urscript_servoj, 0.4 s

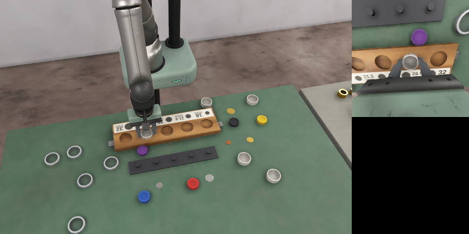R joints 23 22 16 133 -14 26 2, 401 -58 36, 0 0 -100, 2 -100 0, 44. Torso joints 555. Base. Camera 1066 -98 919, -62 14 -77, 22 98 0
servoj([0.3995, 0.3842, 0.2708, 2.3172, -0.2367, 0.4604, 0.0418])
rq_move(152)
set_torso([0.555])
set_base([0.000, 0.000, 0.0000])

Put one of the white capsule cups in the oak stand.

servoj([0.3982, 0.3862, 0.2695, 2.3179, -0.2384, 0.4575, 0.0438])
rq_move(117)
